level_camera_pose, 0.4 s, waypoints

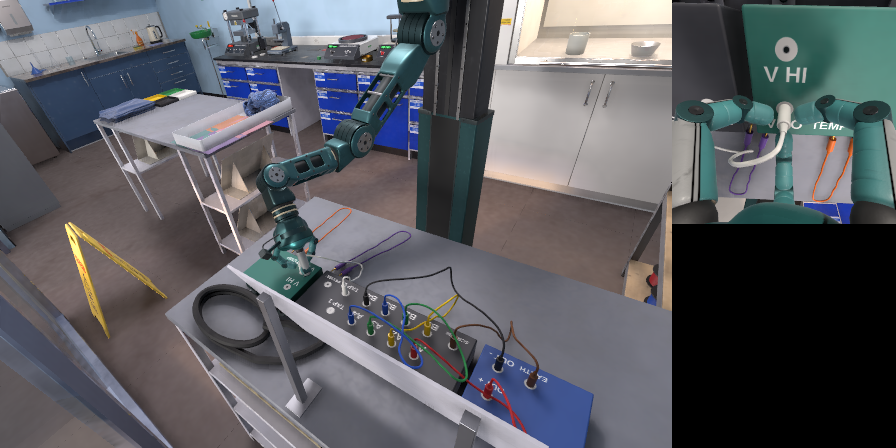R -165 613 635, 3 100 -2, -41 3 91, 24, tips 0 -20 136, 18 10 136, -18 10 137. Base. Camera 1503, -7 60 79, 99 12 0
R459653409503600498459503591024t500500500i500500500m500500500 B500500500

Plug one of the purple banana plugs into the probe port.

R460642411502600499461501592024
